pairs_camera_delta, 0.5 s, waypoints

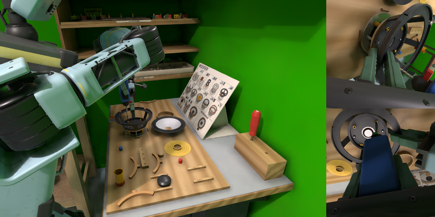R -172 -82 876, 30 83 47, -26 -40 88, 42. L -156 4 976, 19 92 -34, 14 -37 -92, 14. Base. Camera 505, -3 -91 -42

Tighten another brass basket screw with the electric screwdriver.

R: position x=+1 y=+8 z=+4 rotation rx=-0.1 ry=-0.1 rz=+0.2 grip=-10 | L: position x=+0 y=+1 z=+1 rotation rx=+0.6 ry=-0.1 rz=+0.3 grip=-14 | base forward=+0 left=+0 turn_left=+0.0
